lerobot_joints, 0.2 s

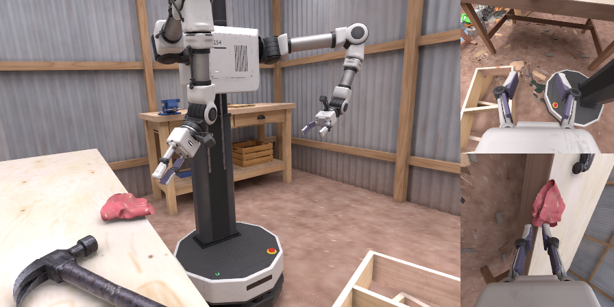R joints 107 7 117 57 54 100, 471 -427 835, 25 -69 -67, 24 -63 74, 19. L joints 105 51 119 58 -43 -11, 340 253 852, 15 -89 -43, -99 -17 0, 70. Torso joints 702. Camera 1146 -615 1035, -84 49 -22, 51 86 -6
{"right_j1.pos": 107.1, "right_j2.pos": 6.7, "right_j3.pos": 117.0, "right_j4.pos": 57.1, "right_j5.pos": 54.2, "right_j6.pos": 99.8, "right_grip.pos": 19, "left_j1.pos": 105.2, "left_j2.pos": 51.3, "left_j3.pos": 119.3, "left_j4.pos": 58.3, "left_j5.pos": -43.4, "left_j6.pos": -11.2, "left_grip.pos": 73, "t1.pos": 702.4}

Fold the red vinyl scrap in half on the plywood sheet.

{"right_j1.pos": 102.7, "right_j2.pos": 2.0, "right_j3.pos": 110.5, "right_j4.pos": 69.8, "right_j5.pos": 55.7, "right_j6.pos": 98.7, "right_grip.pos": 19, "left_j1.pos": 105.1, "left_j2.pos": 51.2, "left_j3.pos": 119.3, "left_j4.pos": 58.3, "left_j5.pos": -43.4, "left_j6.pos": -11.2, "left_grip.pos": 73, "t1.pos": 702.4}
